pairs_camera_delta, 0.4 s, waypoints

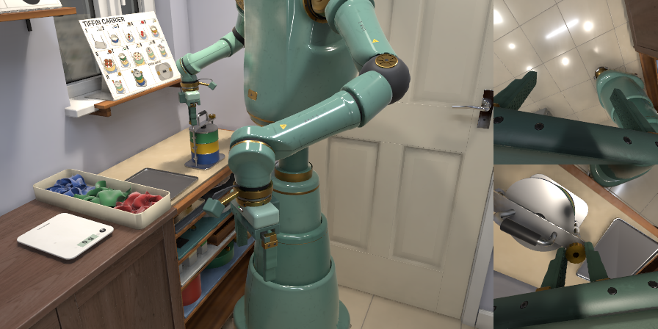R -206 -167 1660, 3 92 40, 30 37 -88, 27. L 15 171 812, 3 92 40, -41 -35 84, 110. Base. Camera 1489, -3 -92 -40

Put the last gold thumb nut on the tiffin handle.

R: position x=+0 y=+7 z=+3 rotation rx=+0.0 ry=+0.0 rz=+0.0 grip=-5 | L: position x=+0 y=+0 z=+0 | base forward=+0 left=+0 turn_left=+0.0
